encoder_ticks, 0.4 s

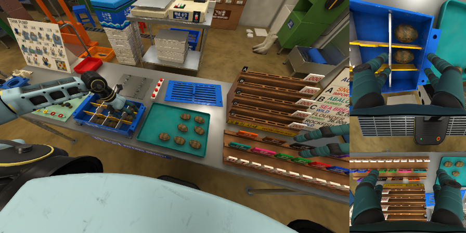R joints 109 90 -71 136 119 -115 -38, 283 -312 312, 0 0 -100, 0 100 0, 112, tips 19 -66 131, 19 66 131, -19 66 131, -19 -66 131. L joints 40 89 -56 119 -92 66 -56, 393 345 68, 9 -18 -98, 10 -98 19, 76, tips 19 46 131, 19 -46 131, -19 -46 131, -19 46 131. Torso joints 687. Base. Camera 125 18 574, 52 14 -84, 25 -97 0
3286,3073,1236,3594,3398,739,1619,112,19,-66,131,19,66,131,-19,66,131,-19,-66,131,2499,3060,1409,3398,1002,2801,1416,76,19,46,131,19,-46,131,-19,-46,131,-19,46,131,687,0,0,2048

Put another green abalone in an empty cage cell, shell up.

3286,3072,1236,3593,3397,739,1618,112,19,-66,131,19,66,131,-19,66,131,-19,-66,131,2527,3006,1435,3491,945,2902,1550,51,19,33,131,19,-34,131,-19,-33,131,-19,33,132,687,0,0,2048
